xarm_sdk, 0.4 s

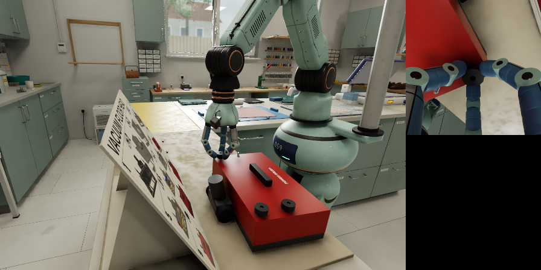R 463 184 102, 0 0 -100, 45 -89 0, 19, tips 0 -17 146, 15 8 146, -16 9 146. Base. Camera 690 705 353, -30 -90 -33, -95 31 2
arm.set_servo_cartesian([463.0, 184.0, 101.9, -179.9, 0.2, 27.0])
arm.set_gripper_position(113)
arm.move_thumb(0.0, -17.3, 145.8)
arm.move_index(14.7, 8.1, 145.8)
arm.move_middle(-15.8, 9.1, 146.3)
base.move(0.0, 0.0, 0.0)

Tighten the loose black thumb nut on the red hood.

arm.set_servo_cartesian([462.1, 183.1, 102.8, -179.9, 0.2, -24.2])
arm.set_gripper_position(23)
arm.move_thumb(0.0, -6.1, 140.3)
arm.move_index(-3.0, 4.8, 136.9)
arm.move_middle(0.8, -3.1, 136.3)
base.move(-0.1, 0.1, 0.0)
